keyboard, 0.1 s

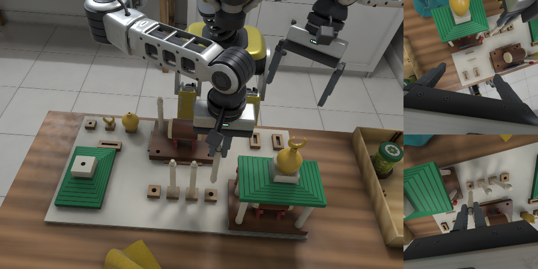R 67 528 411, 0 100 0, -100 0 4, 15. L 229 444 521, -19 94 -29, -85 0 53, 110. Base. Camera 701, 5 76 65, 100 -6 0

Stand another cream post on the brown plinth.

R> d2 r5 w15 x15
